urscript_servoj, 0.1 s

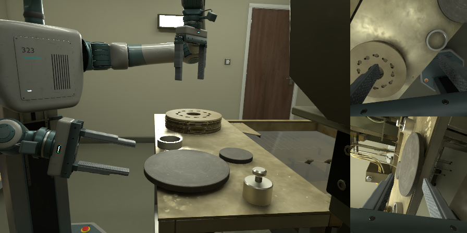R joints 32 41 -54 131 -159 37 -63, 568 -12 48, 62 75 -24, -9 -24 -97, 61. L joints 96 58 -65 114 106 -115 61, 497 341 234, 0 0 -100, 0 -100 0, 128. Torso joints 688. Camera 988 -345 272, -62 76 -22, 77 64 2
servoj([0.5636, 0.7210, -0.9454, 2.2805, -2.7798, 0.6452, -1.1079]) # right
rq_move(133) # right
servoj([1.6741, 1.0139, -1.1412, 1.9984, 1.8558, -2.0096, 1.0614]) # left
rq_move(0) # left
set_torso([0.688])

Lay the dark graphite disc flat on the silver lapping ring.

servoj([0.3275, 0.6229, -0.7927, 2.2408, -2.8911, 0.5150, -1.1793]) # right
rq_move(139) # right
